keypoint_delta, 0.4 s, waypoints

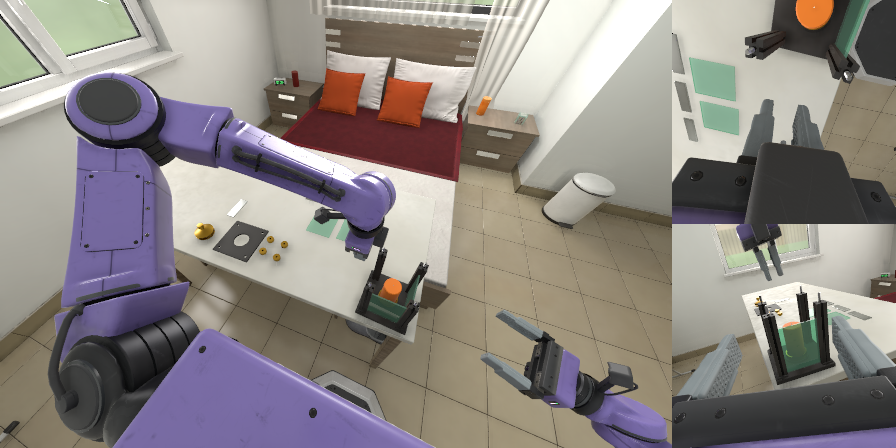R 330 505 115, -77 -4 63, 63 0 77, 94. L 65 468 301, 6 99 16, -40 17 -90, 23. Base. Camera 693, 0 77 63, 100 0 0

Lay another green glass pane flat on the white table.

R500500500 L569513437486498466488511467 B500500500
